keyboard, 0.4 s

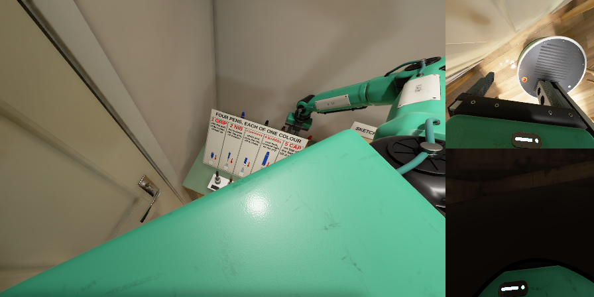R 365 796 550, 0 100 0, 93 0 -38, 26. L -296 970 -122, 0 100 0, 90 0 43, 110. Base. Head -26 60. Camera 1676, 0 87 50, 100 0 0

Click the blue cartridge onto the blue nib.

R> a1 f20 w1
